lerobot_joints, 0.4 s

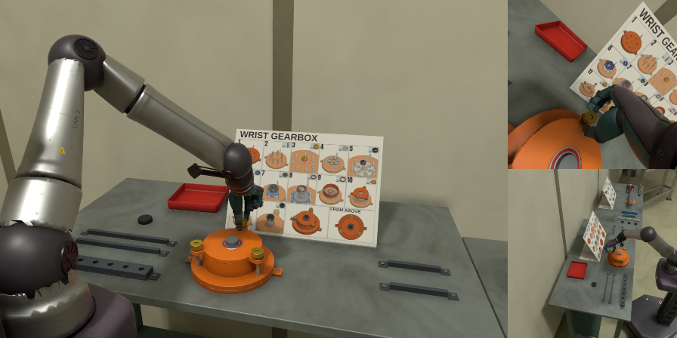R joints -17 47 -53 106 -83 -47 80, 561 -132 86, 0 0 -100, 99 14 0, 31, tips 14 24 124, 24 70 125, 6 70 125, -10 40 63, -22 40 57. Torso joints 715. Base. Camera -298 -445 586, 89 29 -36, 30 -95 -1
{"j1.pos": -17.0, "j2.pos": 47.3, "j3.pos": -53.0, "j4.pos": 105.9, "j5.pos": -83.2, "j6.pos": -47.4, "j7.pos": 80.3, "grip.pos": 32, "thumb_x.pos": 14.2, "thumb_y.pos": 23.9, "thumb_z.pos": 124.5, "index_x.pos": 23.9, "index_y.pos": 69.7, "index_z.pos": 125.3, "middle_x.pos": 6.1, "middle_y.pos": 70.1, "middle_z.pos": 125.2, "ring_x.pos": -9.7, "ring_y.pos": 39.6, "ring_z.pos": 63.4, "little_x.pos": -22.0, "little_y.pos": 39.8, "little_z.pos": 57.3, "t1.pos": 715.2, "forward.pos": 0.0, "left.pos": 0.0, "turn_left.pos": 0.0}

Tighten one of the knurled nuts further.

{"j1.pos": -4.3, "j2.pos": 53.3, "j3.pos": -48.5, "j4.pos": 89.7, "j5.pos": -98.7, "j6.pos": -74.7, "j7.pos": 56.2, "grip.pos": 32, "thumb_x.pos": 15.0, "thumb_y.pos": 23.6, "thumb_z.pos": 124.4, "index_x.pos": 23.9, "index_y.pos": 69.7, "index_z.pos": 125.3, "middle_x.pos": 5.9, "middle_y.pos": 69.9, "middle_z.pos": 125.3, "ring_x.pos": -9.7, "ring_y.pos": 40.6, "ring_z.pos": 65.7, "little_x.pos": -21.4, "little_y.pos": 38.7, "little_z.pos": 59.6, "t1.pos": 715.0, "forward.pos": 0.2, "left.pos": -0.2, "turn_left.pos": 0.0}
